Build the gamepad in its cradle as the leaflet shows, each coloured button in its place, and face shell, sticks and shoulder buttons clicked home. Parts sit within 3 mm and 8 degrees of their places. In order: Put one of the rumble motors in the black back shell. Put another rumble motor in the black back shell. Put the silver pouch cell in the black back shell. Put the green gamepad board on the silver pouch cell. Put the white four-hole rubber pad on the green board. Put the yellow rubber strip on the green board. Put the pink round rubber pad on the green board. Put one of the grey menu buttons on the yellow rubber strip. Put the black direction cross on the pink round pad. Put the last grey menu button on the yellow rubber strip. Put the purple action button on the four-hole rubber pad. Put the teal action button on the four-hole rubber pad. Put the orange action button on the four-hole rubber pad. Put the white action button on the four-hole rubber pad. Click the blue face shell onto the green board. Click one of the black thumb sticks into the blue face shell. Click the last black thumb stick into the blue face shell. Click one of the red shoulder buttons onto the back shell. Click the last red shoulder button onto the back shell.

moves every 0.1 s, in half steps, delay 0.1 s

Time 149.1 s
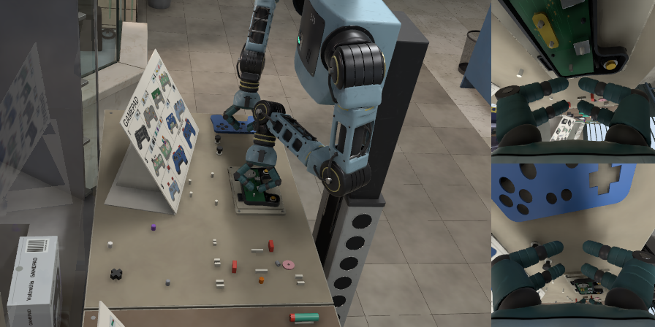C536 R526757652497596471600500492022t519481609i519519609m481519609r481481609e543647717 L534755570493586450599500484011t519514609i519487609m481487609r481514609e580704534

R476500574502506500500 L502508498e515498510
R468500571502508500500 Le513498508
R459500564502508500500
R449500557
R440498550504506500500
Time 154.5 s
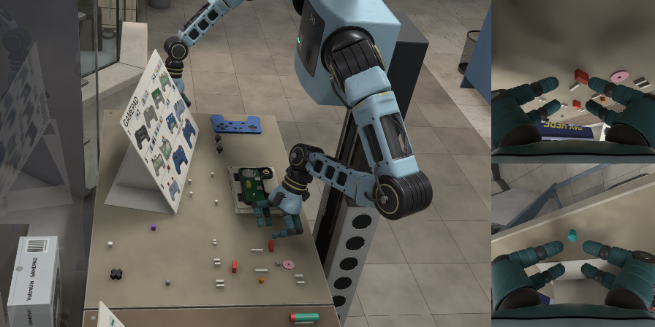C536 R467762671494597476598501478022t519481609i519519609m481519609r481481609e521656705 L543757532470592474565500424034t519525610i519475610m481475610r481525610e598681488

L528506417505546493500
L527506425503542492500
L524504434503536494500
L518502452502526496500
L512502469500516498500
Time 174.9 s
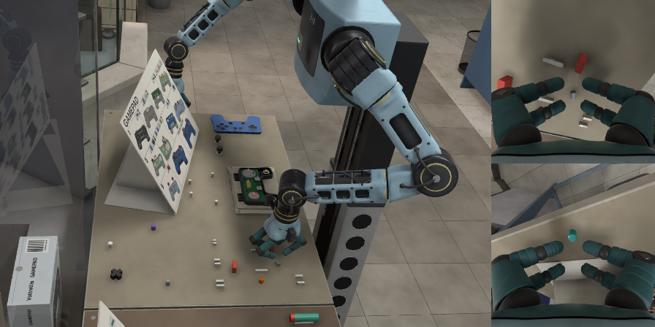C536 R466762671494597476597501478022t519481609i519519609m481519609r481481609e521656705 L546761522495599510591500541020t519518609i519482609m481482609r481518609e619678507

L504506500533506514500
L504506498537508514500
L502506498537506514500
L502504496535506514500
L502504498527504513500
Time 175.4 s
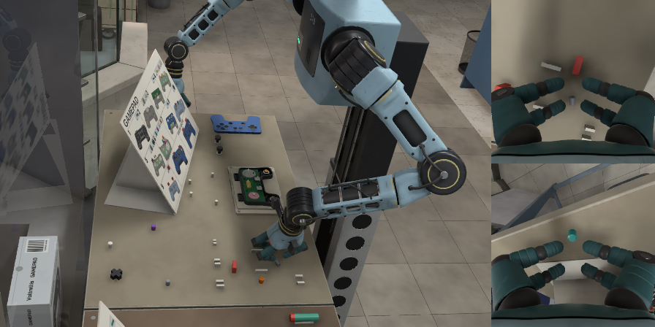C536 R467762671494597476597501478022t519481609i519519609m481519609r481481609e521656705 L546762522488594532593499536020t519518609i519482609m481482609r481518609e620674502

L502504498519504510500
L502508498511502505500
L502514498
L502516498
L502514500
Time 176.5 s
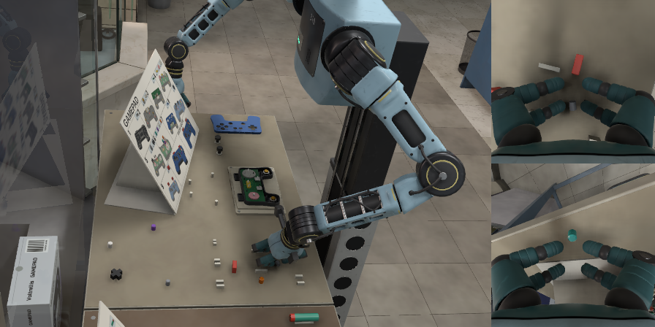C536 R467762671494597476597501478022t519481609i519519609m481519609r481481609e521656705 L546765522484589542594500534020t519518609i519482609m481482609r481518609e618674500

Lt500495500i500505500m500505500
Lt500495500i500505500m500505500r500495500
Lt500495500i500505500m500505500r500495500
Lt500495500i500505500m500505500
Lt500495500i500505500m500502500
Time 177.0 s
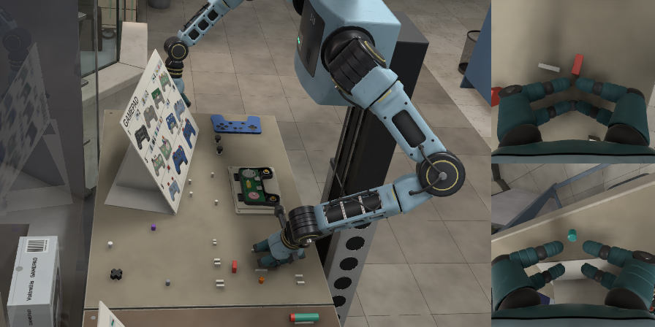C536 R467762671494597476597501478022t519481609i519519609m481519609r481481609e521656705 L546765522484589542594500534004t519510609i519489609m481489609r481511609e618674500

Lt500495500i500505500m500499500r500501500
L502502498t500500499i500500499m500501500r500499500
L505502493t500500498i500502498m500503498r500497498
L508500487
L510500481t500499499
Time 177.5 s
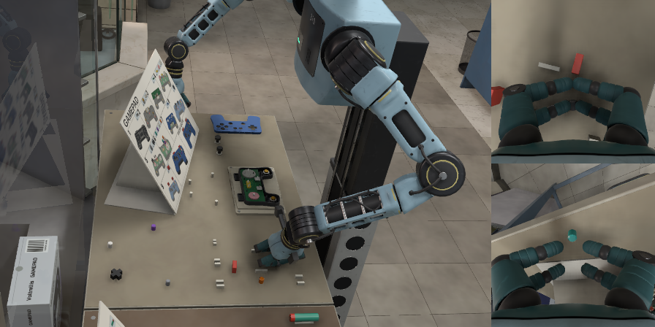C536 R466762671494597476597501478022t519481609i519519609m481519609r481481609e521656705 L546765522484589542594500535000t519507608i519493608m481490609r481510609e619674500

L510500479i500501499
L510500481
L508500485
hold
Lt500501500i500500499m500502499r500499499
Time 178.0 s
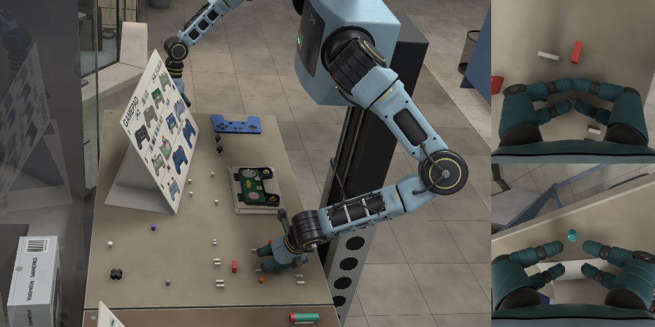C536 R467762671494597476597501478022t519481609i519519609m481519609r481481609e521656705 L548765518484589542594500534000t519507608i519493608m481490608r481510608e619672499

Lt500505501i500495500m500498500r500502500
Lt500510501i500491501m500493501r500506501
Lt500510501i500490501m500492501r500507501
Lm500493501r500506501
Lr500505500
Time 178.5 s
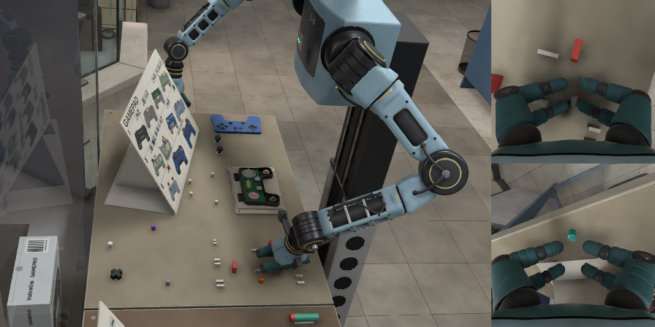C536 R467762671494597476597501478022t519481609i519519609m481519609r481481609e521656705 L548765518484589542594500534017t519517609i519484609m481484609r481516609e619672499

Lm500497500
L502500500m500497500r500503500
L502500500498500500500r500501500
L502500500494498499500
L502498500489496495500m500501500r500499500
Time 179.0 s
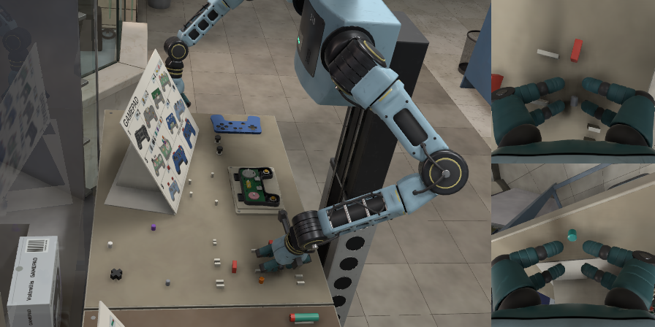C536 R466762671494597476597501478022t519481609i519519609m481519609r481481609e521656705 L548765518484590541594500535020t519518609i519482609m481480609r481519609e619672499

L502496500479494492500
L500494502471492489500
L498494502465490486500
L498494500463490486500
L498494498465490486500
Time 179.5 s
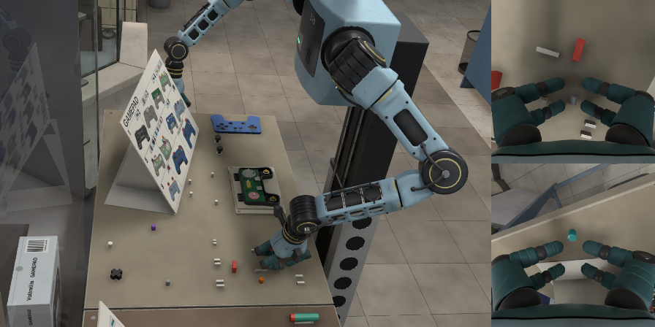C536 R467762671494597476597501478022t519481609i519519609m481519609r481481609e521656705 L548765518490597523592500540020t519518609i519482609m481482609r481518609e620674503

L498494498469490488500
L498494498475492489500
hold
L500498498490498497500
hold
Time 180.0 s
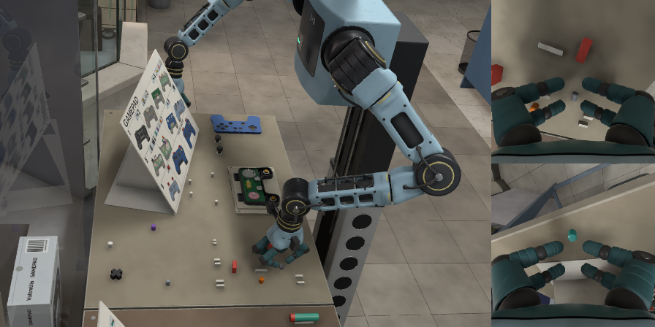C536 R466762671494597476597501478022t519481609i519519609m481519609r481481609e521656705 L547764517496600507590500544020t519518609i519482609m481482609r481518609e619678506

hold
L502500498500500500500
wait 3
L504504504500512500500
L505506511500524500500
L507508513500528500500
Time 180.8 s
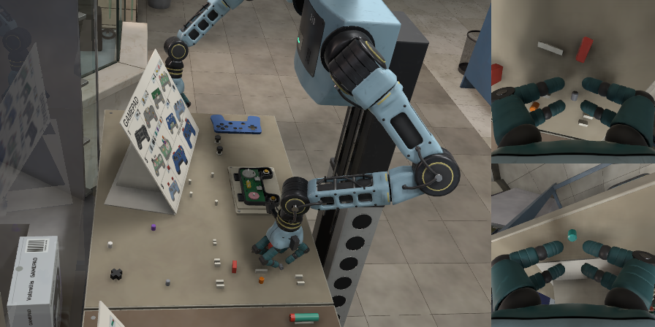C536 R466762671494597476597501478022t519481609i519519609m481519609r481481609e521656705 L548764518497600506591501541020t519518609i519482609m481482609r481518609e619678505

L507508511502526500500
L505510507
L502514502
L502516500
L500514500
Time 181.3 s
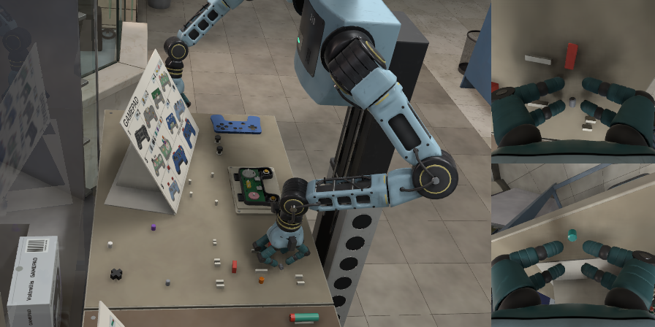C536 R466762671494597476597501478022t519481609i519519609m481519609r481481609e521656705 L548766519498600507596500529020t519518609i519482609m481482609r481518609e618678503

L502510498
L502506498
hold
Lt500495500i500505500m500504501r500496501
hold
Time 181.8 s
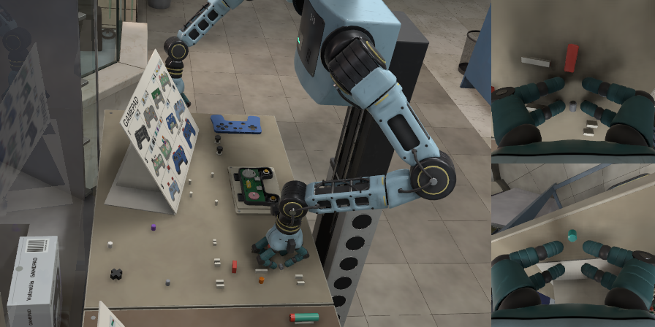C536 R466762671494597476597501478022t519481609i519519609m481519609r481481609e521656705 L548768519497600507596500528020t519518609i519482609m481482608r481518608e617678504

Lt500495500i500505500m500504501r500496501
Lt500495499i500505500m500505500r500495500
Lt500495500i500505500m500505500r500495500
Lt500495500i500505500m500505500
Lt500495500i500505500m500504500r500496500
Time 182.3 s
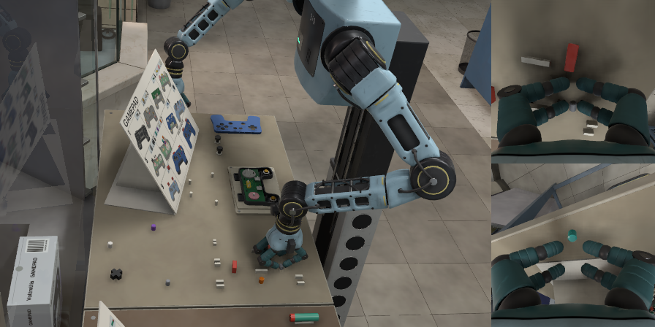C536 R467762671494597476597501478022t519481609i519519609m481519609r481481609e521656705 L548768519498600507596500528005t519510609i519489609m481487608r481512608e617678504

Lt500495500i500505500m500499501r500501501
Lt500500499i500500499m500501500r500499500
L502500500t500500499i500501498m500502499r500498499
L502494500
L502488500500500500500
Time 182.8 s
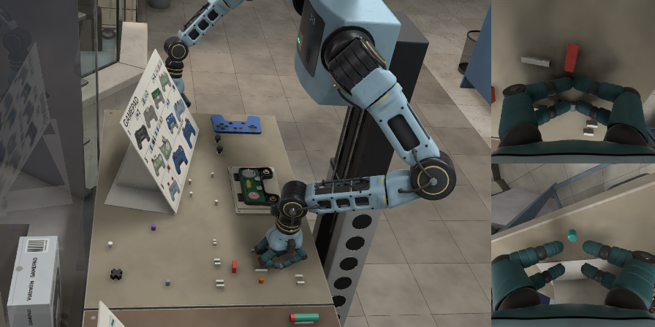C536 R466762671494597476597501478022t519481609i519519609m481519609r481481609e521656705 L548768519498600507596500528000t519507609i519493608m481489608r481511608e617678504

L502484498
L502486498
hold
hold
hold
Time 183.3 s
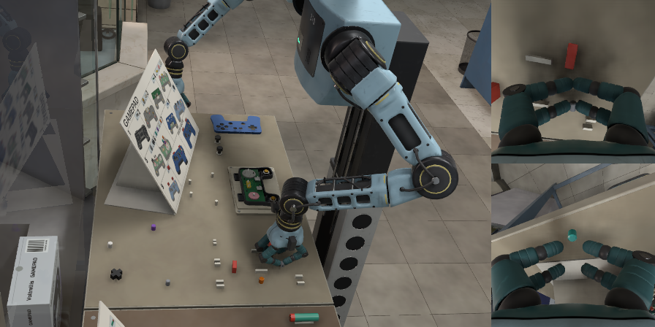C536 R466762671494597476597501478022t519481609i519519609m481519609r481481609e521656705 L548766519498600507596500528000t519507609i519493608m481489609r481511609e618677503

hold
L502496500
L502490500
L502478500502502500500
L502472502504502500500
L497470510508506501500
L494476517516510504500
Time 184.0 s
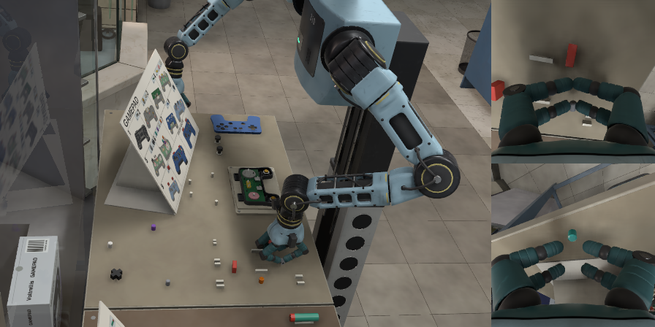C536 R466762671494597476597501478022t519481609i519519609m481519609r481481609e521656705 L548762520498600508596500528000t519507609i519493608m481489609r481511609e618676502

L489482527523516507500
L486488535531522508500
L483492540538524506500
L481492542540526507500
L479492544542526505500t500499499i500502499m500502499r500498499
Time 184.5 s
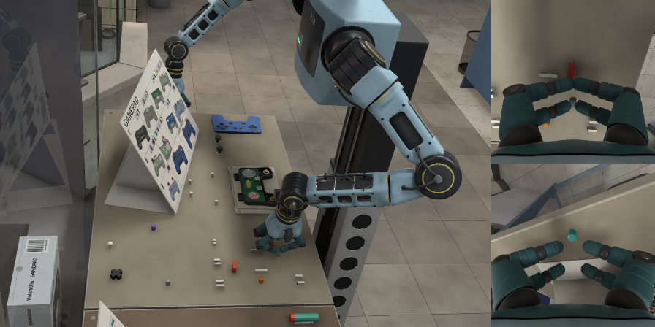C536 R467762671494597476597501478022t519481609i519519609m481519609r481481609e521656705 L545759527496596527599500515000t519507609i519493608m481490608r481510608e615675497

L479492544542526503500
L479492544544528501500
L481492542544528501500t500499500
L479492542544528499500
L479492542543526497500
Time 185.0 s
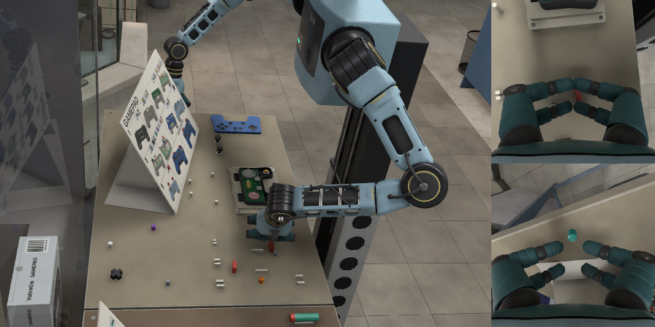C536 R466762671494597476597501478022t519481609i519519609m481519609r481481609e521656705 L541757537503584554600500495000t519507608i519493608m481492607r481508607e607679492

L479490542543526495500t500498499i500502499
L479492542541526495500
L479492540541528493500m500501500
L480492538541528491500r500499500
L480492538542526489500
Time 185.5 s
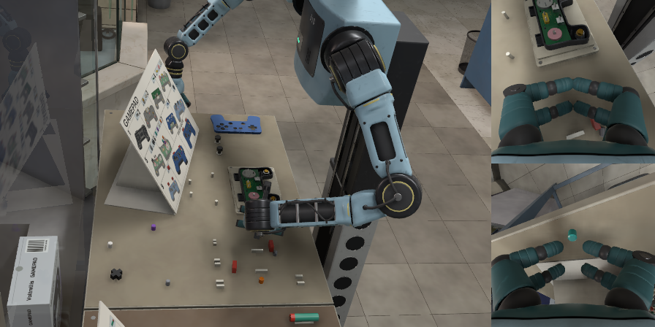C536 R466762671494597476597501478022t519481609i519519609m481519609r481481609e521656705 L537755546518565574597500476000t519506608i519493608m481492607r481508607e594688494

L478492538540526488500
L478496538538526486500i500503499
L480498536536526486500
L482508532532522487500
L485516526525518489500
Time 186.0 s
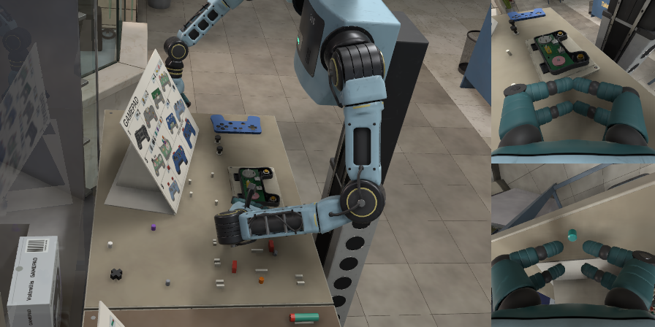C536 R466762671494597476597501478022t519481609i519519609m481519609r481481609e521656705 L533754554538540584591500459000t519506608i519493608m481492607r481508607e577696501

L490524517517514492500
L495530509
L500528504
L502520500
L502512500
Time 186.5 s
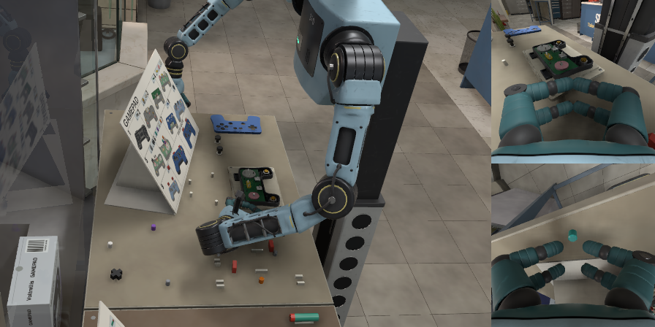C536 R466762671494597476597501478022t519481609i519519609m481519609r481481609e521656705 L531758557546529584588500452000t519506608i519493609m481492607r481508607e569699506

hold
L502502500500500500500
hold
L502500498
hold
hold
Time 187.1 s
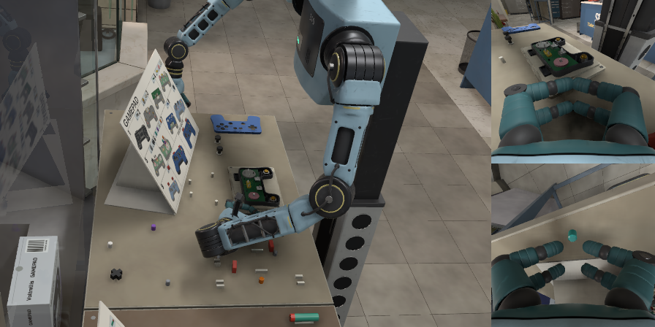C536 R466762671494597476597501478022t519481609i519519609m481519609r481481609e521656705 L531760557546529584588500452000t519506608i519493609m481492607r481508607e568699506

L502494498t500497498i500504497m500503498r500497498
L502488498t500493494i500511491m500509493r500491493
L504476496498504502500t500488490i500517484m500515487r500485487
L509468493496510504500t500487488i500519481m500517484r500483484
L514470487489520507500i500519481r500484485
L518476480487528511500t500488489m500515485
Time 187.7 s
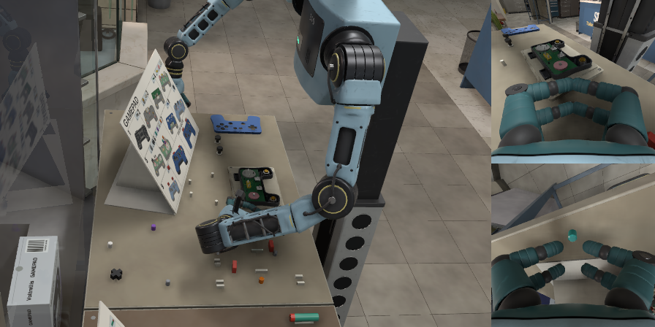C536 R466762671494597476597501478022t519481609i519519609m481519609r481481609e521656705 L532756556548531582586500449000t519504607i519495607m481495606r481505606e570698504

L521486476483534512500t500494493i500512488m500509491r500491491
L523494472482536514500t500507500i500496498m500495500r500505500
L525500471482540516500t500513501i500485501m500485503r500515503
L526502469482540518500t500514502i500483502m500484503r500516503e486482466
L526502469482542520500t500511502i500487503e486480464
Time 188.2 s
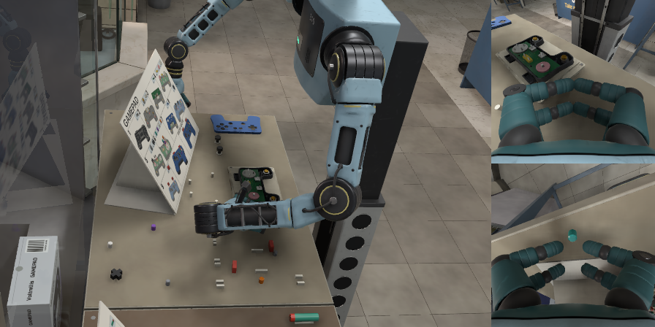C536 R466762671494597476597501478022t519481609i519519609m481519609r481481609e521656705 L536754551561544566573500432002t519510607i519492606m481491606r481509606e570696500

L526502469484540520500e489480469
L526502469486540521500
L526502469487540523500
L526502467487542523500
L526502469489542523500
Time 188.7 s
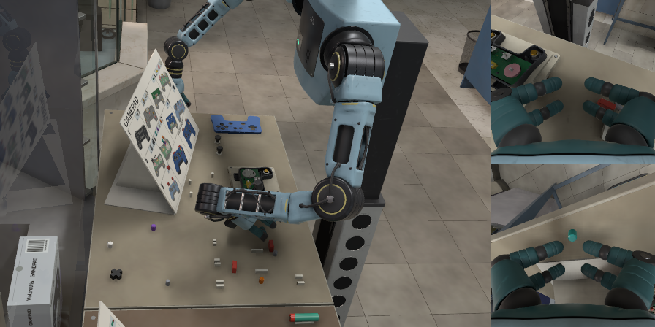C536 R466762671494597476597501478022t519481609i519519609m481519609r481481609e521656705 L542755544569562538548501412026t519521609i519479609m481479609r481521609e568692493

L526502467489542523500
L524502466491540525500
L524502466493540525500
L524504466495540526500
L524504466497542526500
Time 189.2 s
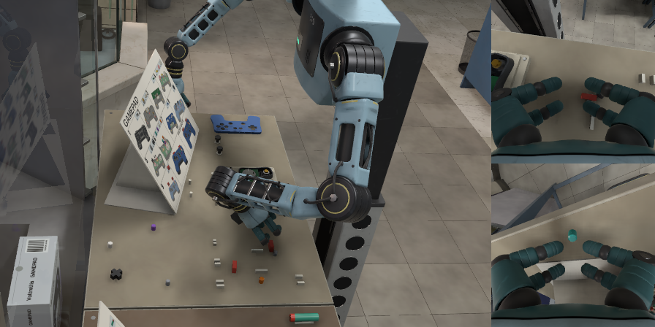C536 R466762671494597476597501478022t519481609i519519609m481519609r481481609e521656705 L546756537565574516523500403026t519521609i519479609m481479609r481521609e570688488

L522502466497542526500
L522502466499540526500
L520504464501540526500
L520504466501540524500
L520502466503538525500
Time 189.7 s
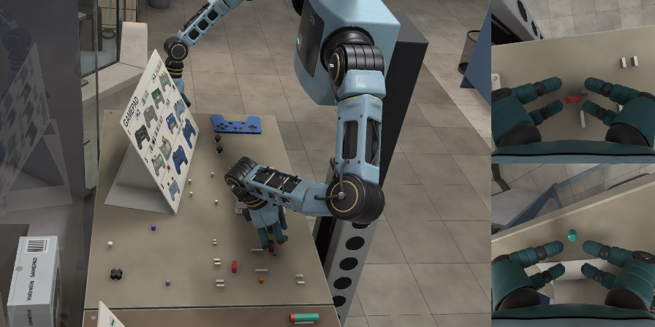C536 R466762671494597476597501478022t519481609i519519609m481519609r481481609e521656705 L550757530551586497494500400026t519521609i519479609m481479609r481521609e573682482

L517502472504534521500
L513502477504528517500
L510502485503520512500
L507502491
L505504494502506504500
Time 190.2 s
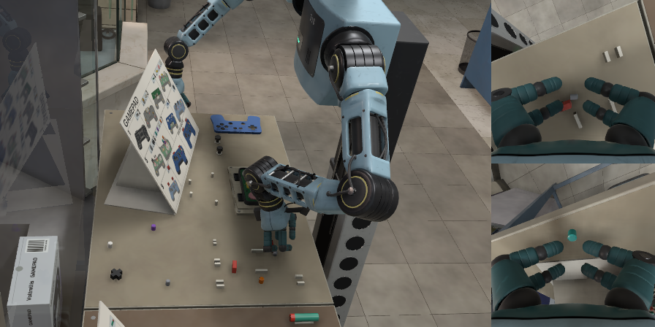C536 R467762671494597476597501478022t519481609i519519609m481519609r481481609e521656705 L553758524537592489471500404026t519521609i519479609m481479609r481521609e576675477

L502506496
L502508498
L502508500
hold
hold
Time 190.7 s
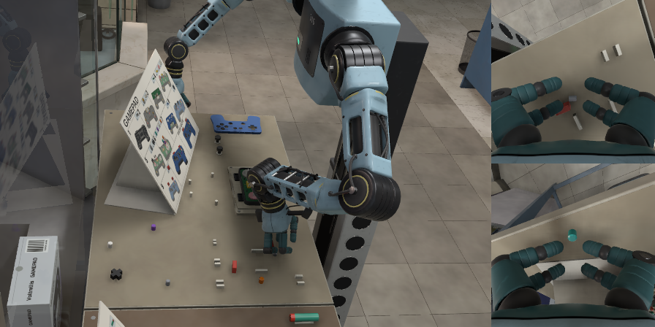C536 R466762671494597476597501478022t519481609i519519609m481519609r481481609e521656705 L553760523535593489469500405026t519521609i519479609m481479609r481521609e577675476

hold
L502500498
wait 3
L504504500
L506506503
L506508503
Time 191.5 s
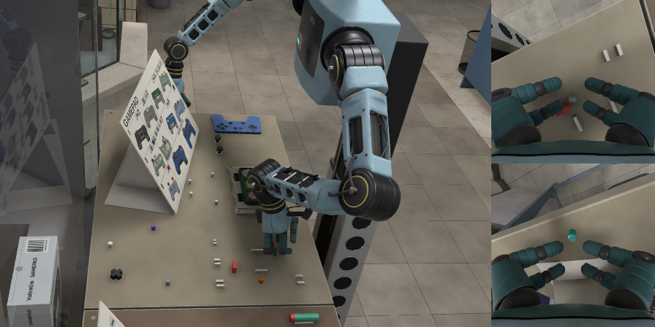C536 R466762671494597476597501478022t519481609i519519609m481519609r481481609e521656705 L553760523535593489469500405026t519521609i519479609m481479609r481521609e577675477

L506508503
L504514502
L504522500
L502524500
L502522500
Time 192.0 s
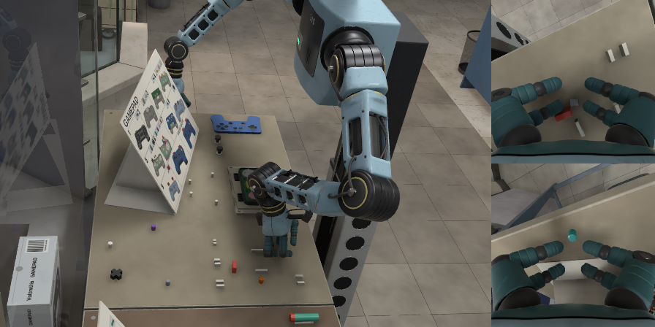C536 R466762671494597476597501478022t519481609i519519609m481519609r481481609e521656705 L554764524536593489469500405026t519521609i519479609m481479609r481521609e577677478

L502518500
L502514500
hold
Lr500500501
Lm500500501
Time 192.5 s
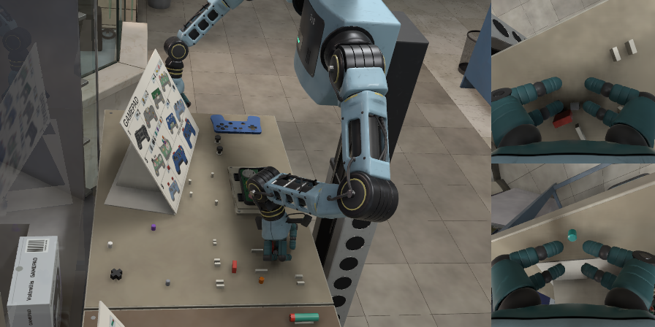C536 R467762671494597476597501478022t519481609i519519609m481519609r481481609e521656705 L554766524535593489469500405026t519521609i519479609m481479608r481522608e577678479

Lt500495500i500505500m500504501r500496501
hold
Lt500495500i500505500m500504501r500496501
Lt500495500i500505500m500505500r500495500
Lt500495500i500505500
Lt500495500i500505500m500505500r500495500
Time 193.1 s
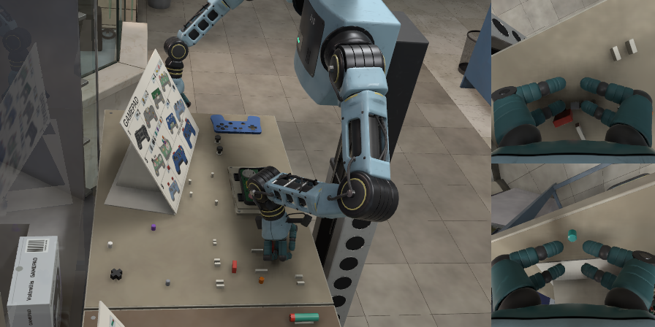C536 R466762671494597476597501478022t519481609i519519609m481519609r481481609e521656705 L553766524535593489469500405015t519515609i519484609m481482609r481518609e577678479

Lt500496500i500505500m500504501r500496501
Li500503500m500504501r500496501
Lm500504501r500496501
Li500501499m500501500r500499500
Lt500498499i500503498m500503498r500497498
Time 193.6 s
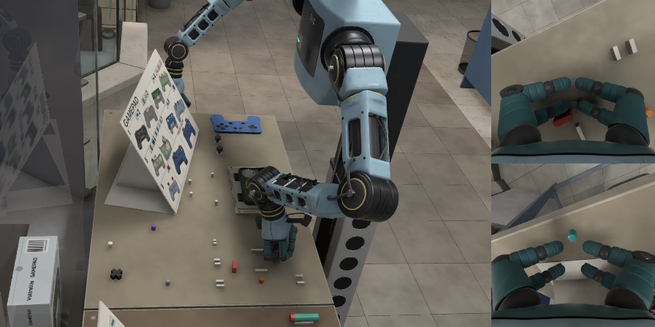C536 R466762671494597476597501478022t519481609i519519609m481519609r481481609e521656705 L553766524535593489469500405003t519510609i519490609m481487609r481514609e577678479

L504500496t500498498i500504497
L506496497t500498499m500504498r500496498
L508488497
L508484499t500499500i500501500
L508488499t500502502i500497503m500503501r500496501
